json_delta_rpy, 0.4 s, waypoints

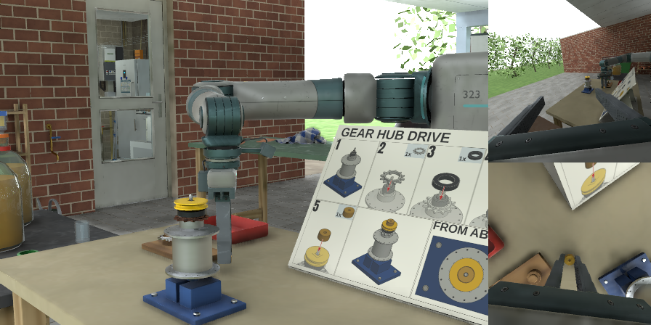R 549 -408 31, -1 0 -100, 85 52 -1, 24. L 652 355 302, 35 -93 -10, -93 -35 4, 128. Base. Camera 1398 176 333, -84 -53 -12, -53 85 -1

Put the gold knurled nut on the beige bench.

{"right": {"position": {"x": -0.2, "y": -0.4, "z": -15.0}, "rotation": {"roll": -0.1, "pitch": -0.6, "yaw": -2.0}, "grip": 0.00}, "left": {"position": {"x": -0.3, "y": 0.0, "z": 0.1}, "rotation": {"roll": 0.0, "pitch": -0.1, "yaw": 0.0}}}
